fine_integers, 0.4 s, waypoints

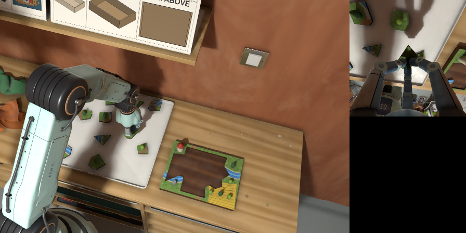R 461 -96 108, 0 0 -100, -31 -95 0, 8, tips 0 -12 145, 11 6 146, -10 6 146. Base. Camera -83 -381 1200, 51 10 -85, 27 -96 4
46136,-9562,10804,-31016,4866,23,792,0,-1177,14545,1068,627,14622,-1003,608,14629,0,0,0

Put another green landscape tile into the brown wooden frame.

45560,-13832,11396,-31394,-1973,17,1048,0,690,13362,-1459,-761,12699,1516,-792,12705,-8,0,0
